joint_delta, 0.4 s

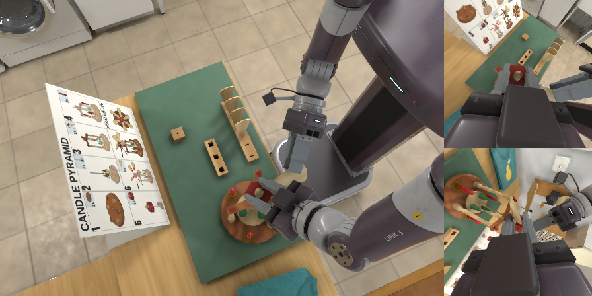R joints -35 28 47 104 -17 -61 -112, 412 129 279, 55 70 -46, -4 58 82, 21. L joints 18 36 26 95 -99 -51 30, 510 155 298, 35 -69 -63, -89 -46 0, 34. Torso joints 902. Camera 610 260 932, -10 -33 -94, -92 39 -4

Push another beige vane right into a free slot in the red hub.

R523445556590591393656500 L474421572567731564419500
